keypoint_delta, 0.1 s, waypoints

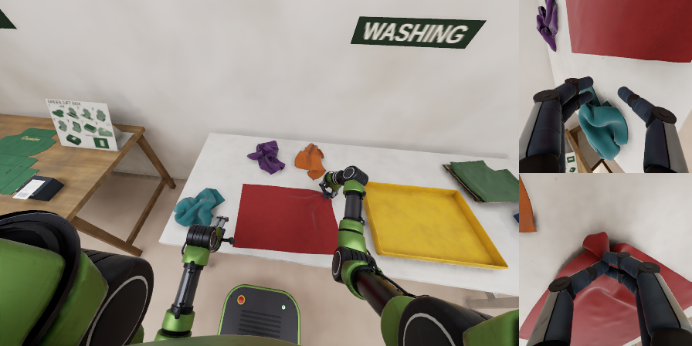R 348 804 489, 2 100 1, 60 0 -80, 0, tips 0 -4 140, 12 5 144, -12 5 144. L -162 781 307, 14 67 73, -12 74 -66, 35, tips 0 26 145, 12 -25 146, -12 -25 146. Base. Head 8 52. Camera 862, 0 79 61, 100 0 0

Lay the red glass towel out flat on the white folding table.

R486490489529496521529496521t500518488i500482491m500483491 L500501499500499502500498502t500500500i500500500m500499500 B500500500 E502500
